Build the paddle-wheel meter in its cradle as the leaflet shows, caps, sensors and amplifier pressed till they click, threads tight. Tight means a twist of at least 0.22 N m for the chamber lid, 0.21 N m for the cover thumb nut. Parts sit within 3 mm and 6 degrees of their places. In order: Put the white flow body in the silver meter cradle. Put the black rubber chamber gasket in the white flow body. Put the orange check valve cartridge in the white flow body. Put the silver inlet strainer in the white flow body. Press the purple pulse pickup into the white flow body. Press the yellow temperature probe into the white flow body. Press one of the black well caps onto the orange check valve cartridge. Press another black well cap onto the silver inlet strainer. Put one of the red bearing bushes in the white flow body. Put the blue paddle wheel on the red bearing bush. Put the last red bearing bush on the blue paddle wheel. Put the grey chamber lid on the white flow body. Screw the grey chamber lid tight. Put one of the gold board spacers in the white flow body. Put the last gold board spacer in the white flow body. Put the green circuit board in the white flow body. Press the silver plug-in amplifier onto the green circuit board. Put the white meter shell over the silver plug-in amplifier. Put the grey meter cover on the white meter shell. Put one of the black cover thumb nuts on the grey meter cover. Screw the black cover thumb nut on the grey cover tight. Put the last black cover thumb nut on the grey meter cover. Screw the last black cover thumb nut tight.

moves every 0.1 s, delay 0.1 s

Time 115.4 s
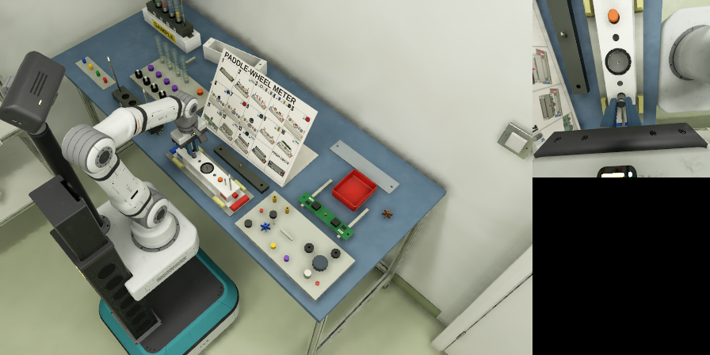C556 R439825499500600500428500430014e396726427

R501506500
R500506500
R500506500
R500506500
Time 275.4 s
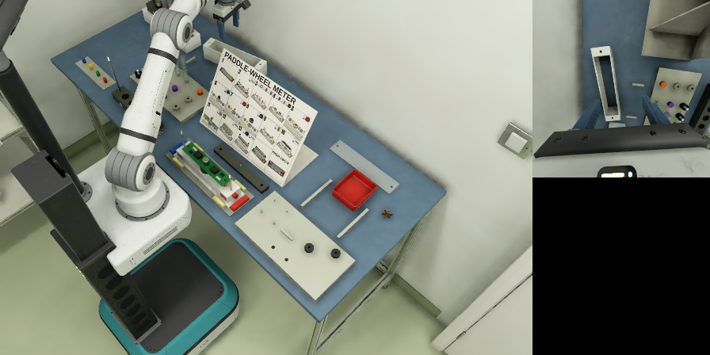C556 R467791612500600499446499416074e436719525

R504547524
R503543516
R502531508
R501520503
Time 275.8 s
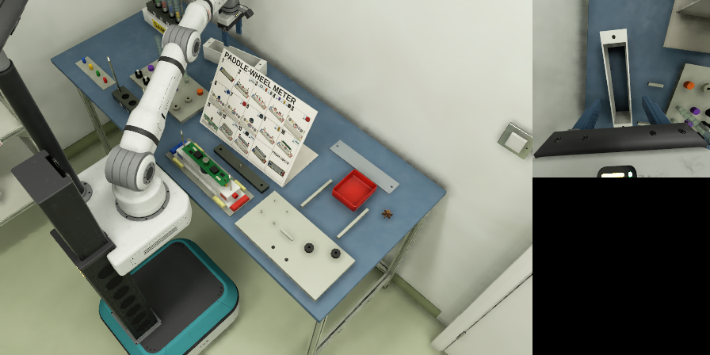C556 R468809623500600500447500415074e439740535

R500510501
R500505500
hold
hold
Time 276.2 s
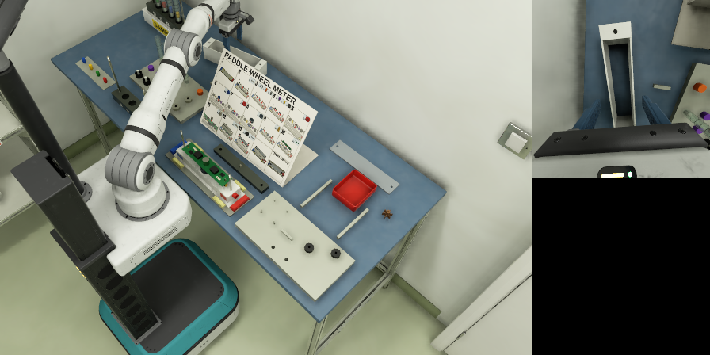C556 R469815624500600500447500415074e439744536

R500500499
hold
hold
R500499500
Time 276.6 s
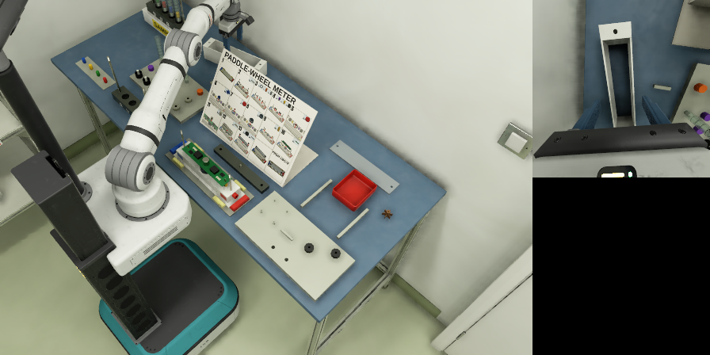C556 R469816624500600500447500415074e439743536

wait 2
R500507500
R499515500500499501500
R499526500
R499531500
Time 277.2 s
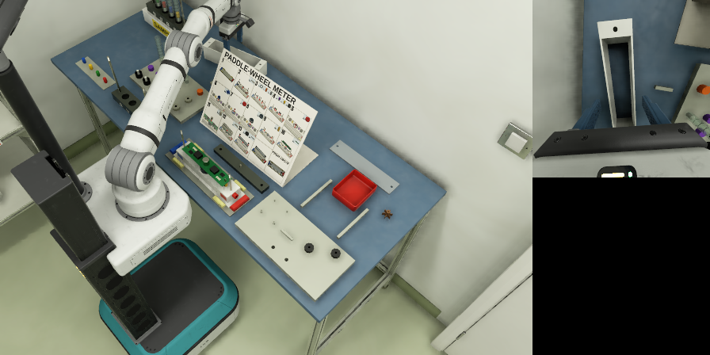C556 R468820624500600500448500415074e439745537

R499531500
R499524500
R500516499
R500508500
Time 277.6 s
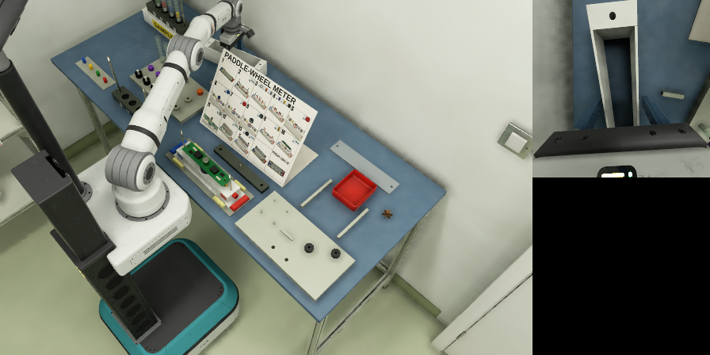C556 R468831624500600500448500415074e440750538

R500503500
hold
R500500500500500500475
hold
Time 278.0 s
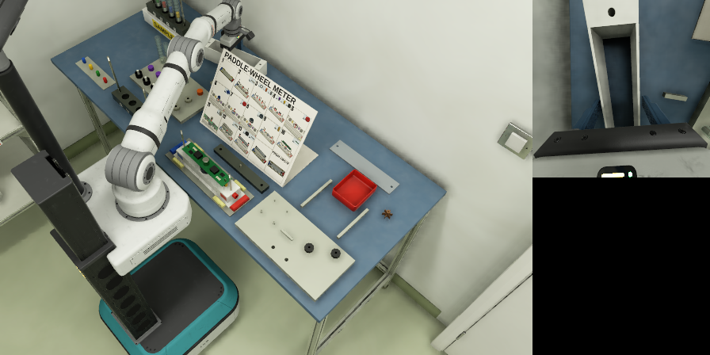C556 R468833624500600500448500415074e440751538

hold
hold
hold
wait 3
R500493499
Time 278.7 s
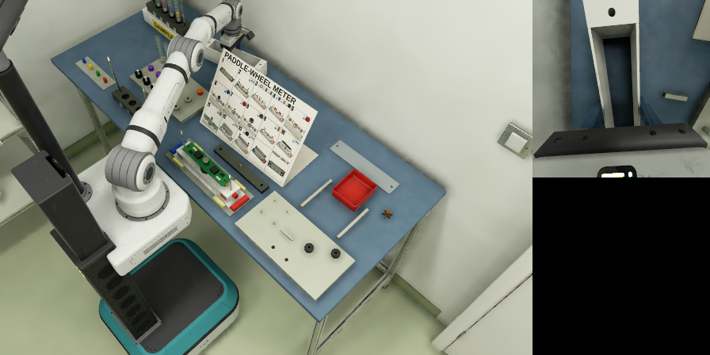C556 R468833624500600500448500415058e440752538

R500484499
R500467500
R500453500
R500445499
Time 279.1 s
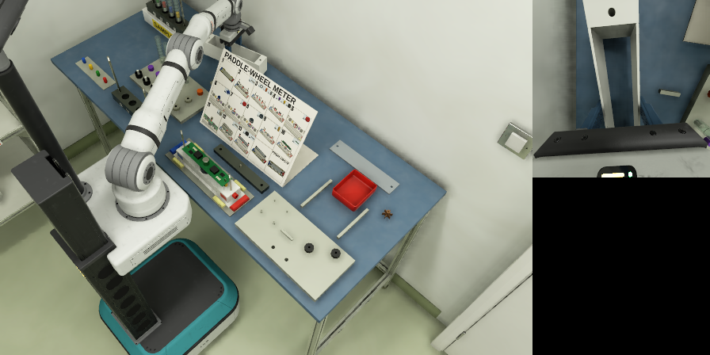C556 R468824624500600500448500415058e440748537

R500443497
R500442494
R501443489500501500500
R501446481
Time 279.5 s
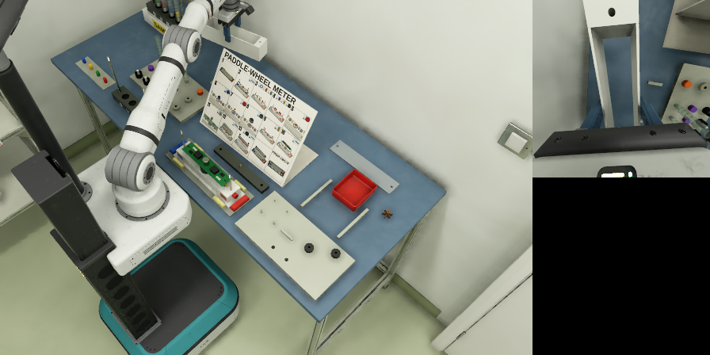C556 R469801622500600500448500415058e439739535

R501448474500502500500
R501451467
R501455463500502500500
R500460459499502500500
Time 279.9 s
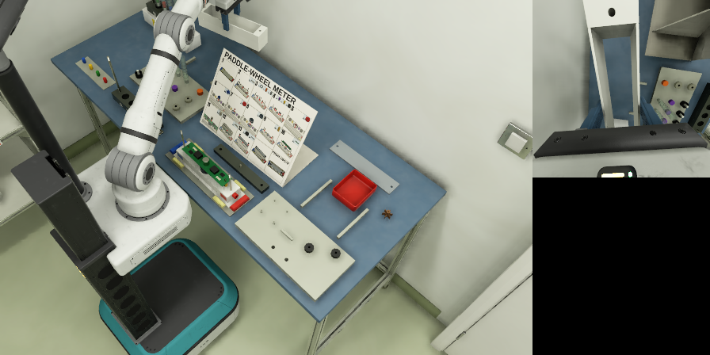C556 R469781611500600501446500416058e437719525

R498462456499502500500
R497466453499503500500
R497469450500503500500
R496472449500503500500
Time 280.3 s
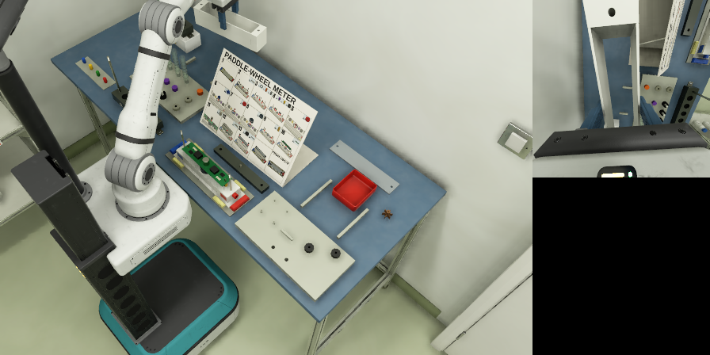C556 R469766592500600500443500418058e434699509

R495474448
R494477448499503500500
R494479447499503500500
R493481446499503500500
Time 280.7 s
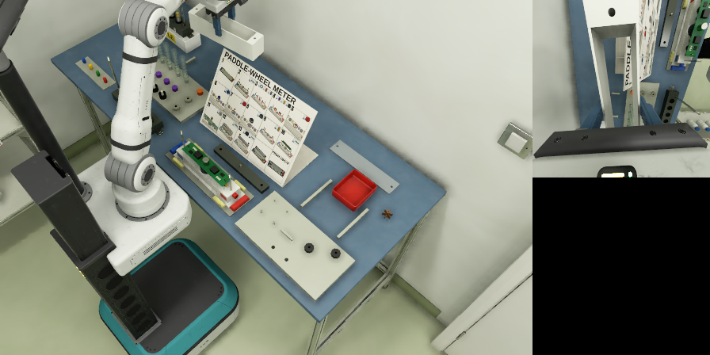C556 R467757571500600500439500420058e428685490

R493483445500503501500
R492486445500503500500
R492488444499503500500
R490489444499503500500
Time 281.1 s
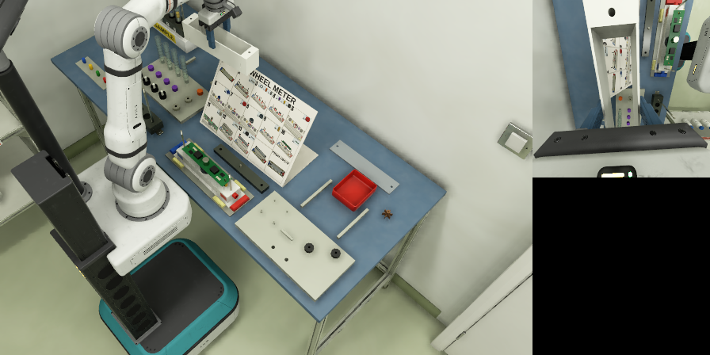C556 R464750548500600501436501423058e421676470

R490491444499503500500
R490493444499503500500
R490495444499503500500
R489498444499503500500
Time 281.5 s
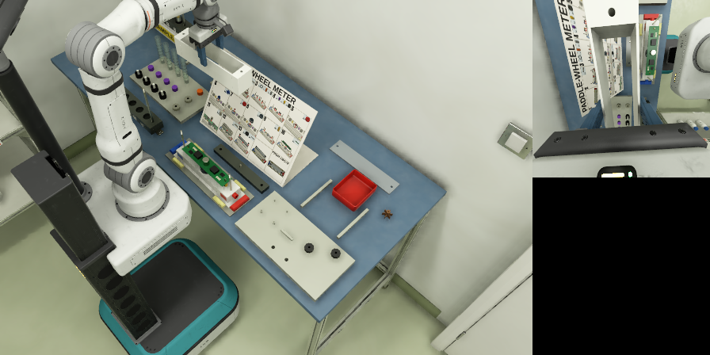C556 R460747525500600500433500426058e411672451

R488501444500503500500
R488505444500503500500
R489509445499503500500
R490516450
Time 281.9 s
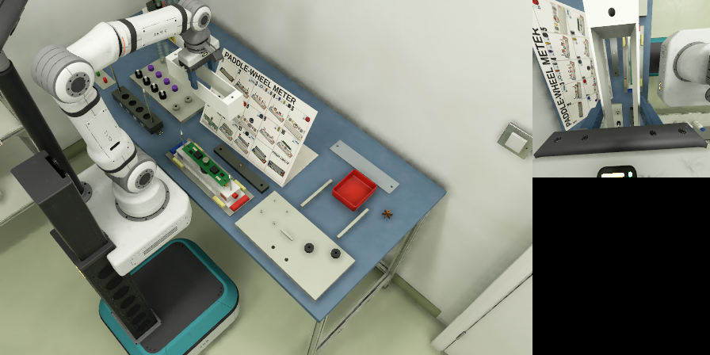C556 R455749502500600501430501429058e398673434

R491522457499502500500
R494523472
R497519486
R500511496
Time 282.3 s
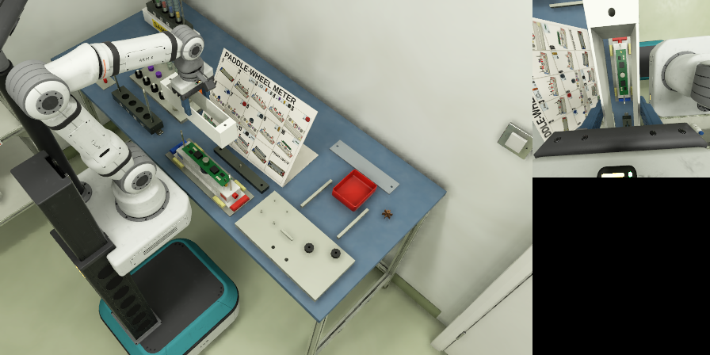C556 R452758487500600500428500431058e386676426

hold
hold
hold
hold
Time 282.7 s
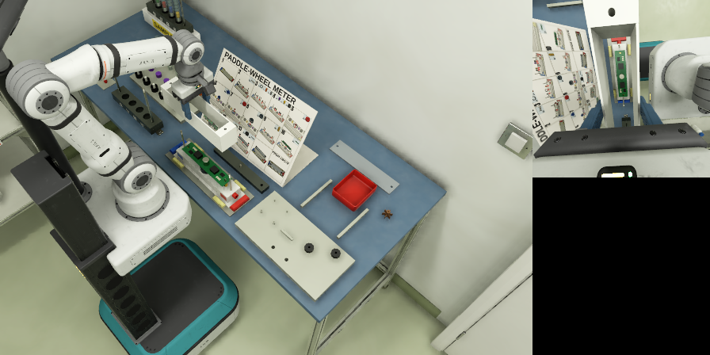C556 R452760486500600500428500431058e386676426

R500503500e501503501
R500509500e501509501
R500516500e501517501
R500521500e501521501
R500525500500501500500e501521501
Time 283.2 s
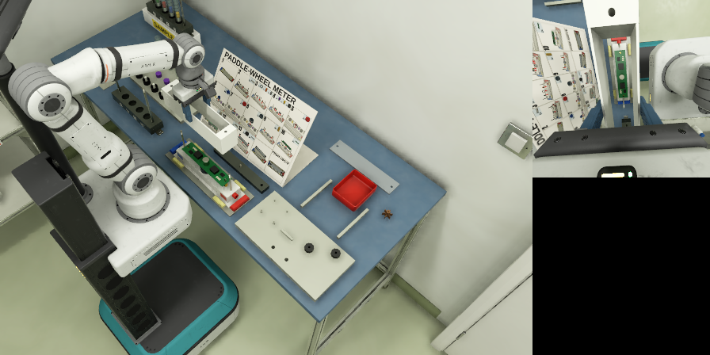C556 R452764486500600500428500431058e386679426

R500523500e501521501
R500522500e500521501
R500519500e500521500
R500520500e500521500
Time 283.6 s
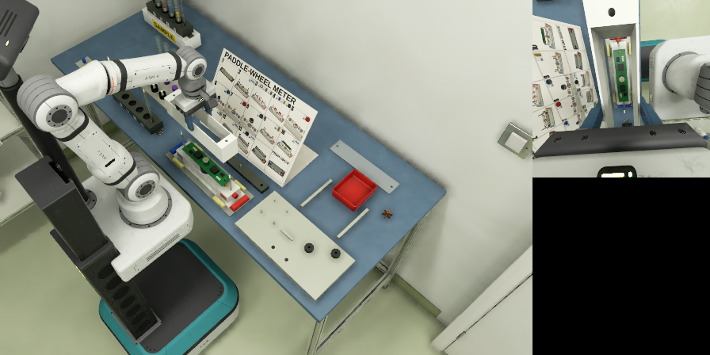C556 R452774486500600500427500431058e386688426

R500520500e500521500
R500520500e500521500
R500519500e500521500
R500518500e500521500
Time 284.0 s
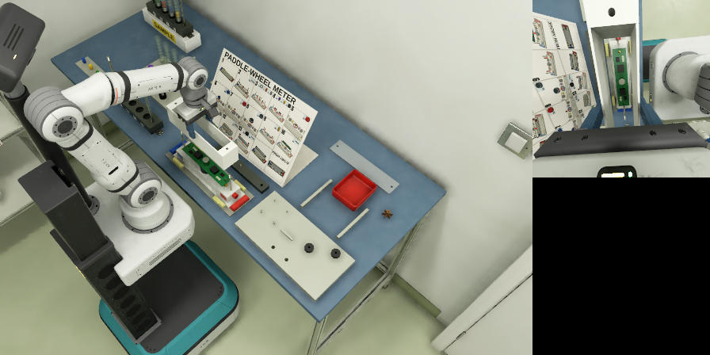C556 R452783486500600500427500431058e387696426

R500518500e500521500
R500519500e500521500
R500519500e500521500
R500515500e499521499
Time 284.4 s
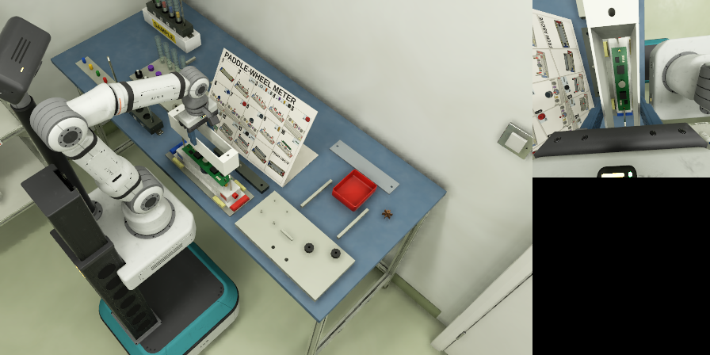C556 R452791486500600500427500431058e386705426

R500508500e498516499
hold
hold
hold
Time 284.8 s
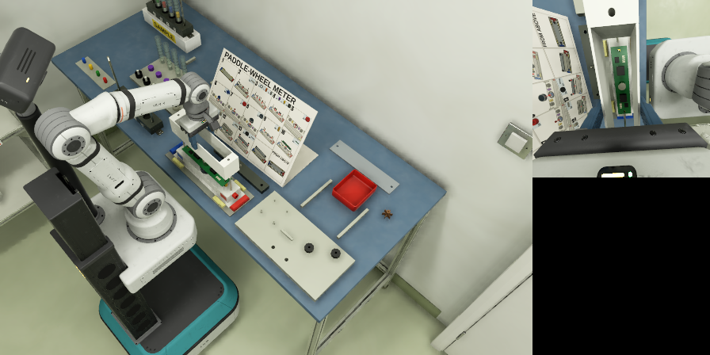C556 R452795486500600500427500431058e386711426

hold
hold
R499501500
R499502500
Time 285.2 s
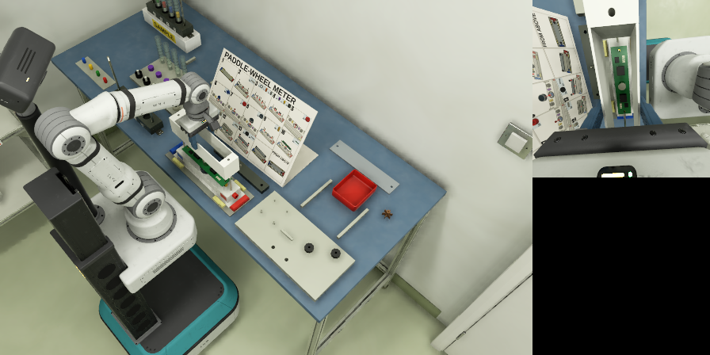C556 R452795486500600500427500431058e386711426

R498502500
R499501500
hold
R500500500
hold
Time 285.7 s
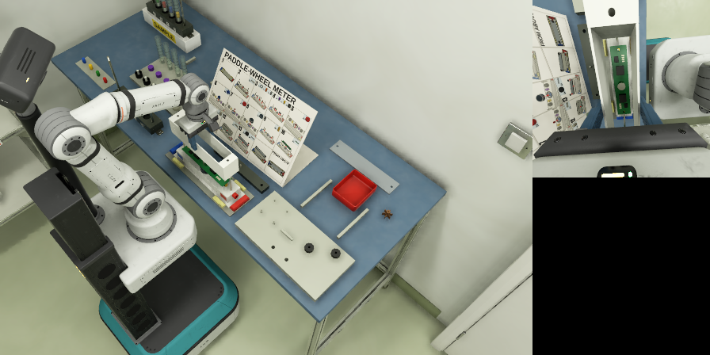C556 R451796487500600500428500431058e386711426

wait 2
R500500500
R500503500
R500505500
R500505500500499500500
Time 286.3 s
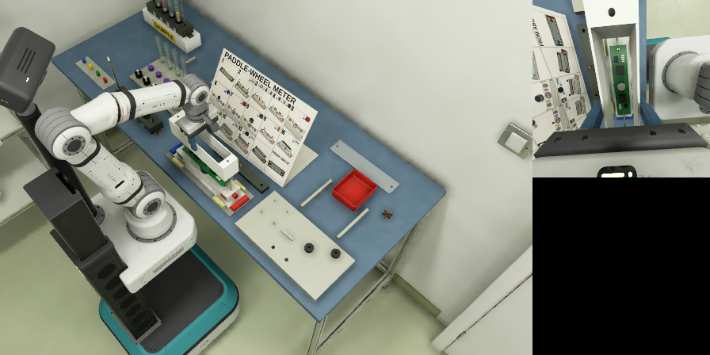C556 R451797486500600500427500431058e386711426

R500505500
R500505500
R500505500
R500505500
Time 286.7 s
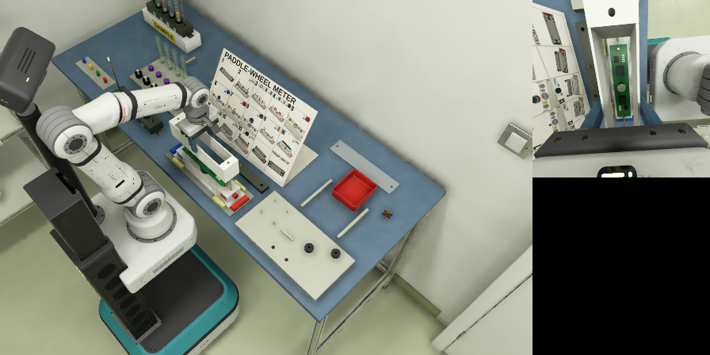C556 R451800487500600500428500431058e387711427

R500505500
R500505501
R500505500
R500504500
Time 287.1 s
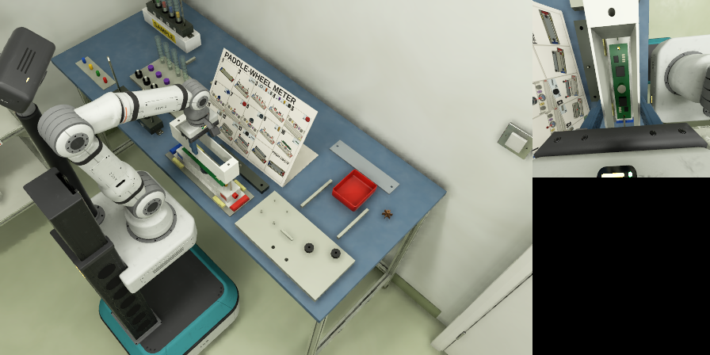C556 R451802487500600500428500431058e388710427

hold
hold
hold
R500506500
R500513500
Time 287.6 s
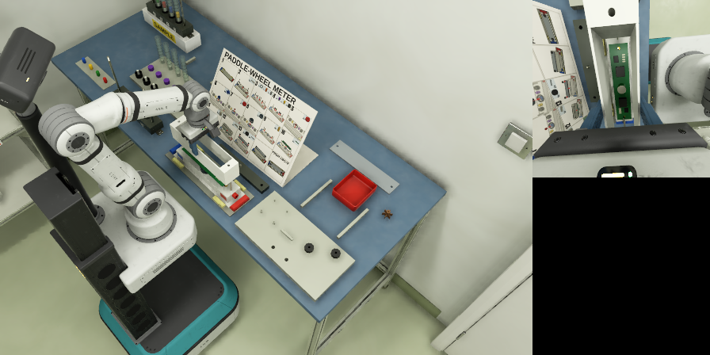C556 R451803487500600500428500431058e388710428

R500520500
R500522500
R500524500
R500524500
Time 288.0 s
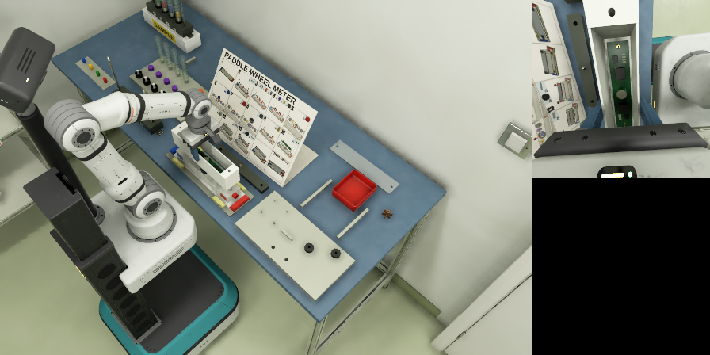C556 R451812487500600500428500431058e391709430

R500520500
R500514500
R500510500
R500507500
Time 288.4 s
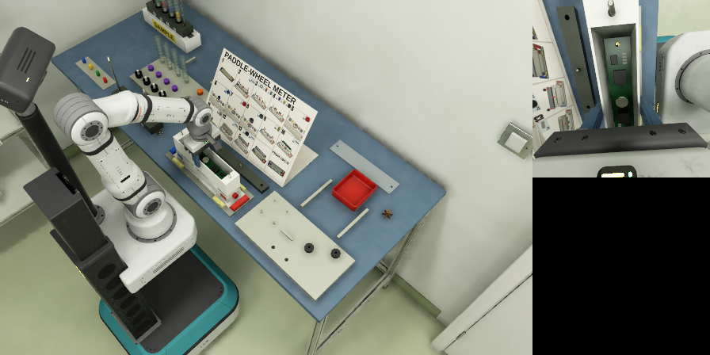C556 R451820487500600500428500431058e395708434

R500503500
hold
hold
R500499500
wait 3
R501500500500500500514
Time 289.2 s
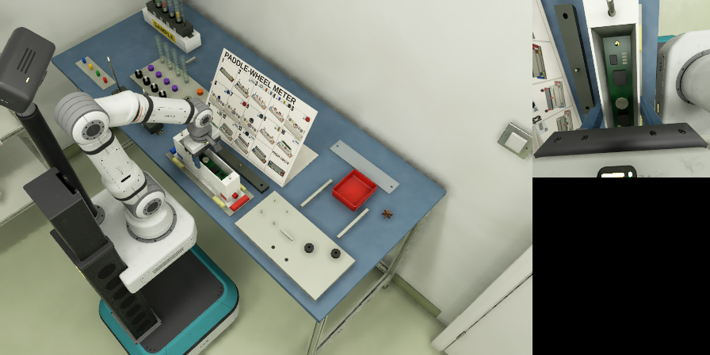C556 R451821487500600500428500431058e396708435

R500500500500500500508
hold
R500500500
hold
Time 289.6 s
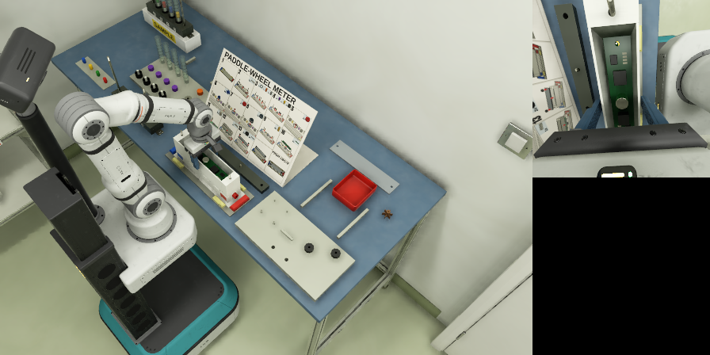C556 R451821487500600500428500431066e396708435

hold
hold
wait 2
R500493500
R499486500
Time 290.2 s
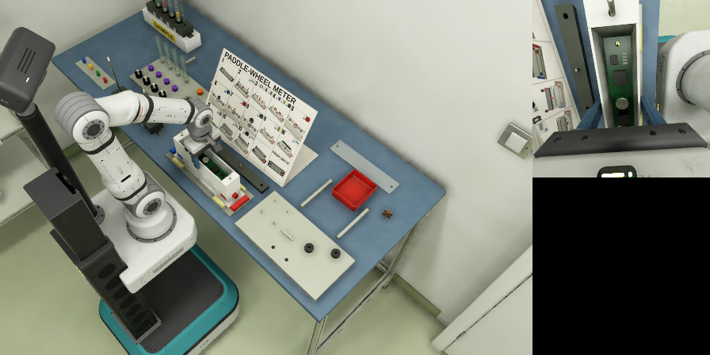C556 R451821487500600500428500431066e396708435

R499475500
R500467500
R501456500
R503449499
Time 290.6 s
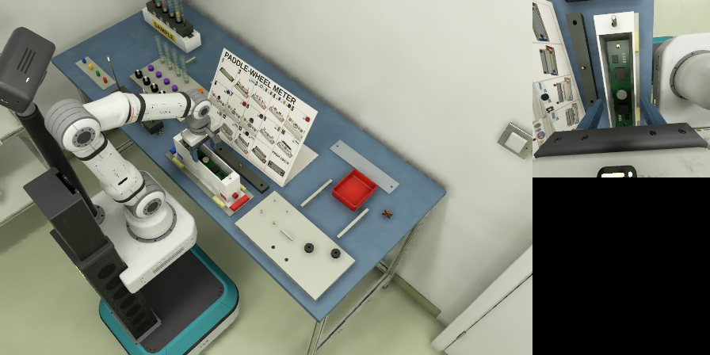C556 R451809487500600500428500430066e391709430

R509446499
R518448499
R530454499
R539461499
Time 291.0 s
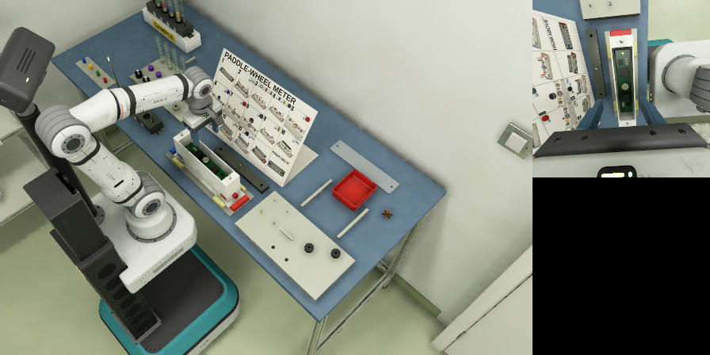C556 R456788486500600500428500430066e386711427

R546469499
R551475500
R554481499
R556487499
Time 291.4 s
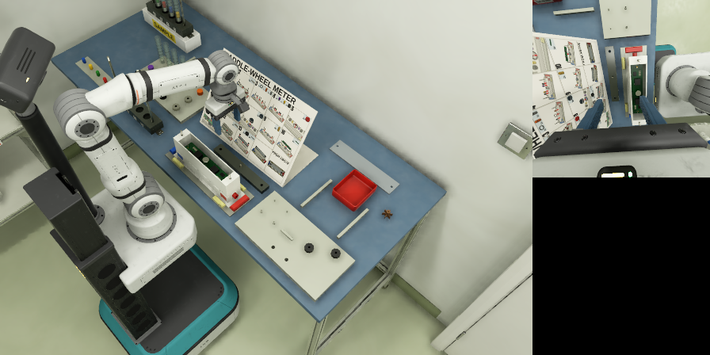C556 R475775486499600500428500430066e394708437

R557492500
R557495501
R557498501
R557501501
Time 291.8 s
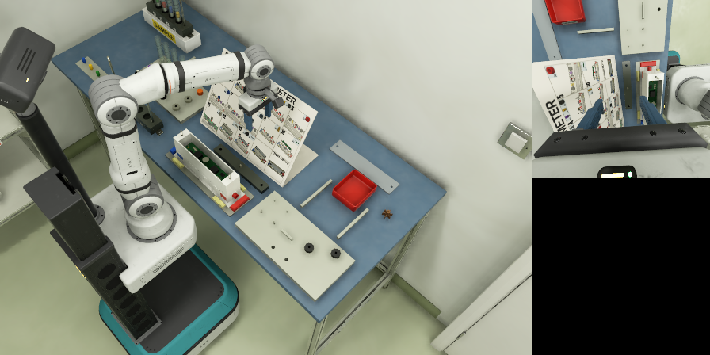C556 R498771487499600500428499430066e412707447

R557505502
R557508502
R556511503
R556513504
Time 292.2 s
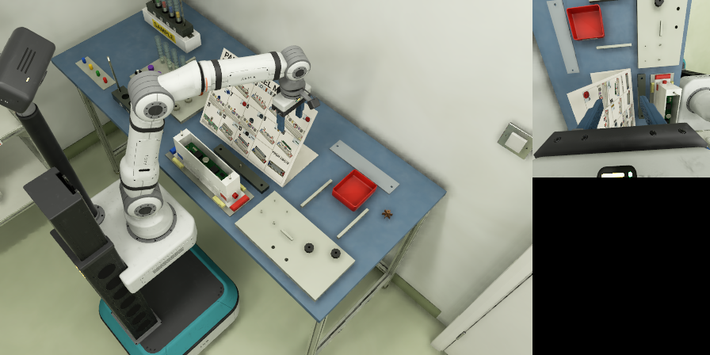C556 R522773487499600500428499430066e432710454

R555516505
R555519505
R553522506
R552524507
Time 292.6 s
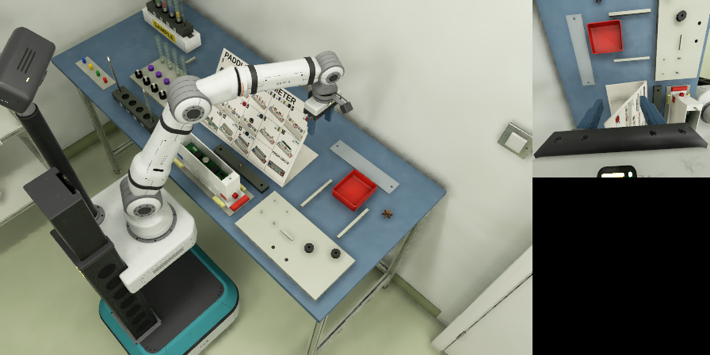C556 R544780489499600500428499430066e454719460

R550527507
R548530508
R546534509
R543538509
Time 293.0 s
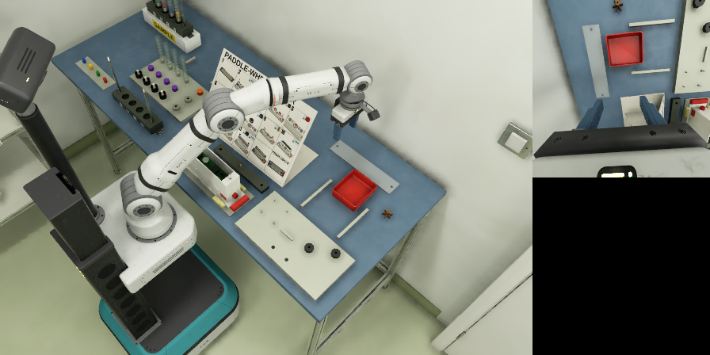C556 R564791493499600500428500430066e474735465

R539541508
R535544508
R530548508
R524550507
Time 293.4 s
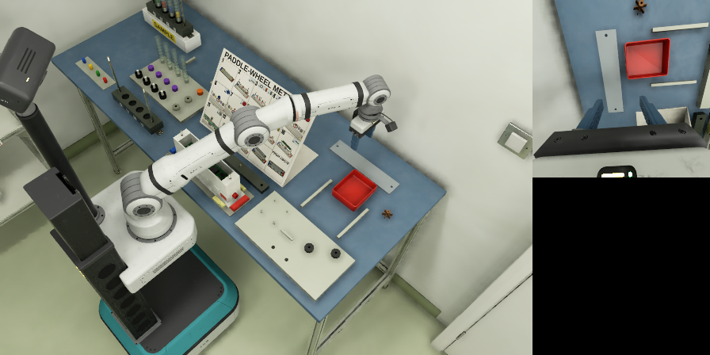C556 R580808496499600500428500430066e490756469

R516547505
R510540503
R505528502
R502518501
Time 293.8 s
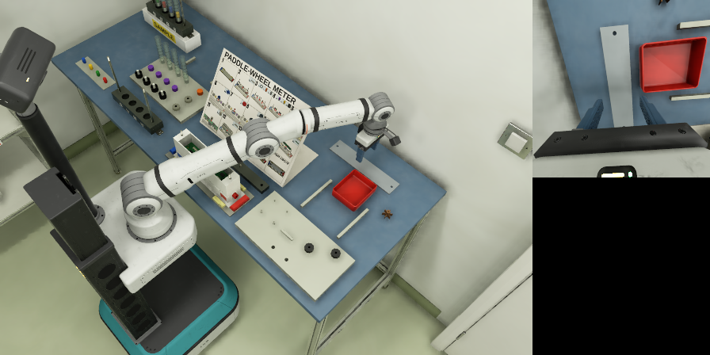C556 R586826498499600500428500430066e497771471

R500509500
R500504500
hold
R500501500
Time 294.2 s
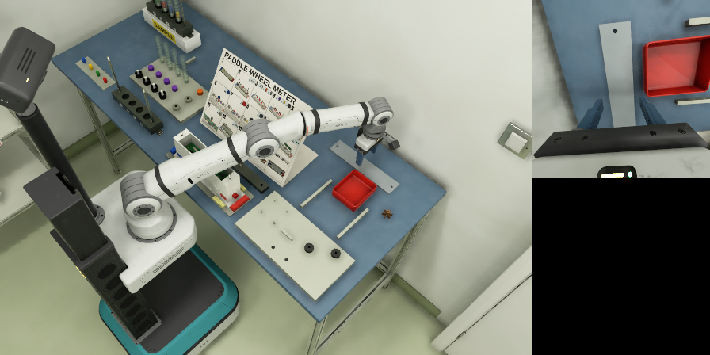C556 R587830498500600500428500430066e498772471

hold
hold
hold
R500507500
R501516500
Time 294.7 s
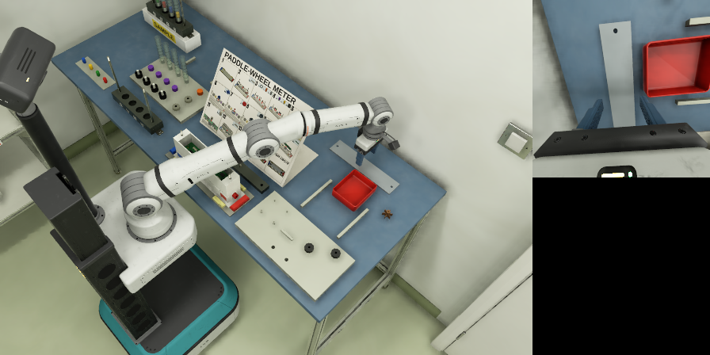C556 R587830498500600500428500430066e498772471

R501526500
R501529500
R500522500
R500512500
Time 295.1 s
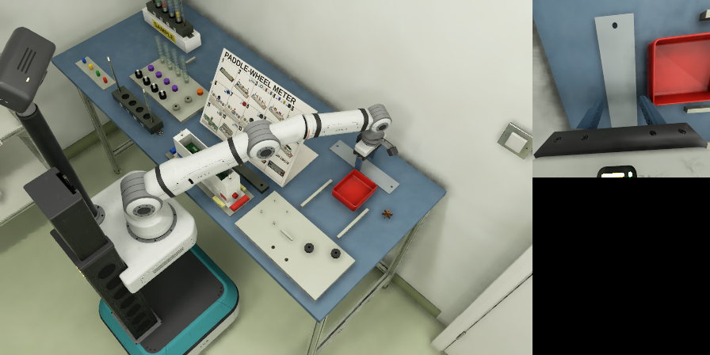C556 R587840498500600500428500430066e498774471

hold
hold
hold
R500500499500499500483
hold
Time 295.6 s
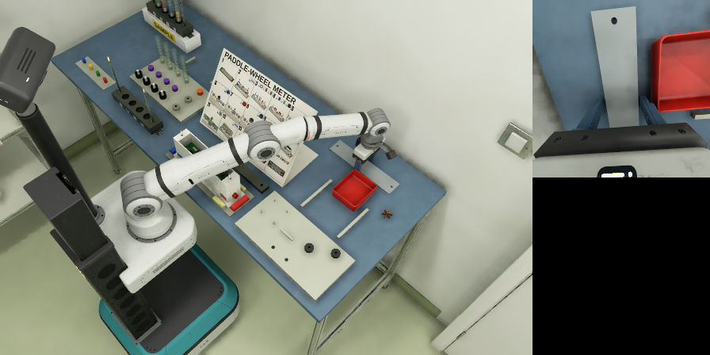C556 R587843498500600500428500430066e498774471

hold
hold
hold
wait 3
R500492500
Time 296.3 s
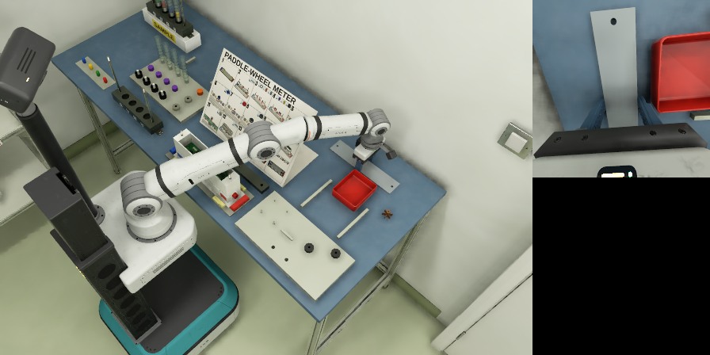C556 R587843498500600500429500430057e498775471

R499483499
R495468494
R491458486
R483458473500501500500
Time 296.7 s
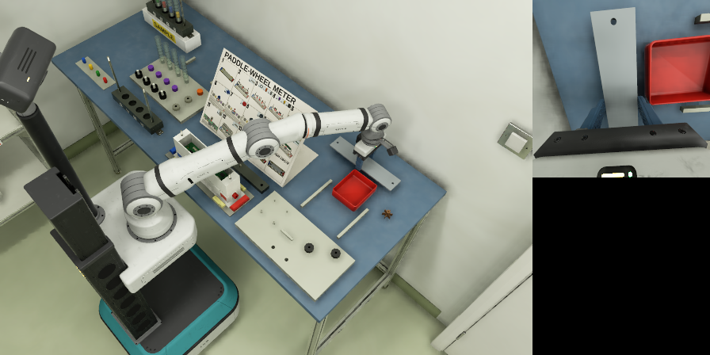C556 R586834497500600500429500430057e497771471

R476467463
R470475456
R468478454
R466481455
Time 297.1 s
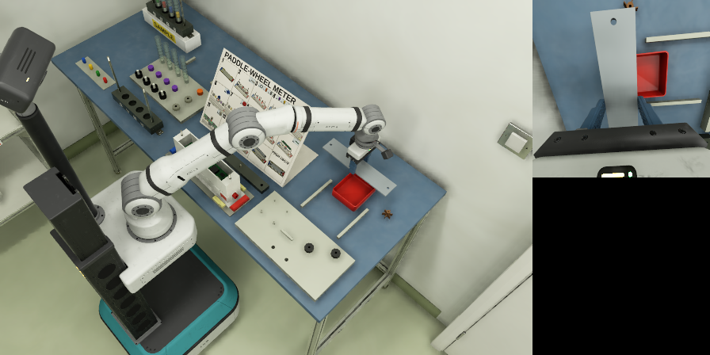C556 R576821481500600500428500430057e488750463

R465482457
R462482458
R460482460
R457482464
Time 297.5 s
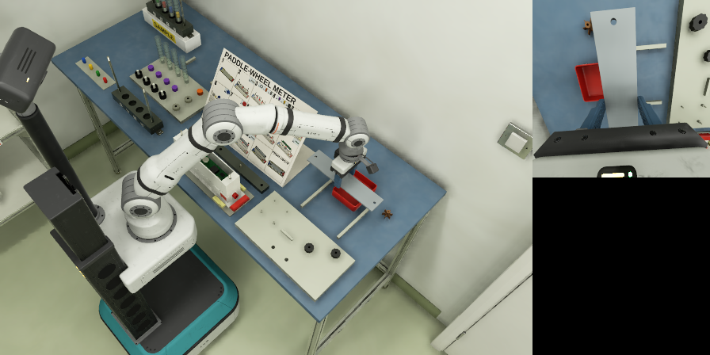C556 R561814463500600501428500430057e474733453

R454482468
R451483473
R448484479
R446485487
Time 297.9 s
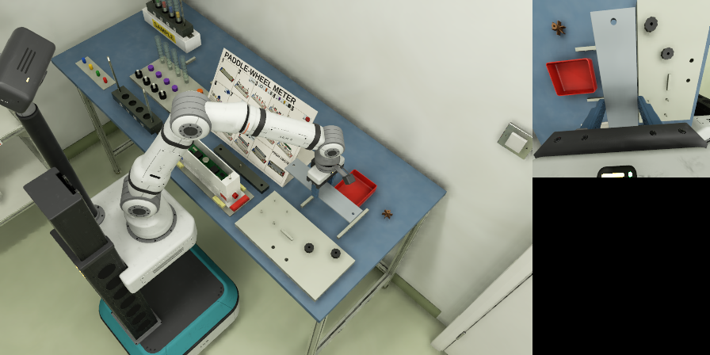C556 R542807450500600501428501430057e456720447

R444487494
R442489501
R443491508
R444492515
